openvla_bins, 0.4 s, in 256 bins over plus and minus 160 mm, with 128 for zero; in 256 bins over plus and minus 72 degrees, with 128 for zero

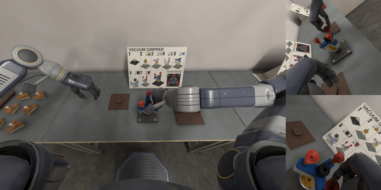R 69 49 499, 0 58 82, -38 -76 53, 5, tips 15 33 123, 16 61 124, 7 44 66, -10 42 58, -22 41 53. L -262 11 474, 0 61 79, -100 7 -6, 35, tips 16 -22 125, 24 -72 126, 7 -72 125, -10 -40 66, -21 -39 60. Base. Head 0 52. Camera 582, 0 -61 -79

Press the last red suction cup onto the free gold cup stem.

128 124 124 128 128 128 0 128 128 128 128 126 128 128 128 129 128 127 129 128 127 129 128 128 128 128 128 128 94 128 128 128 128 128 128 128 128 128 128 128 128 128 128 128 128 128 128 128 128
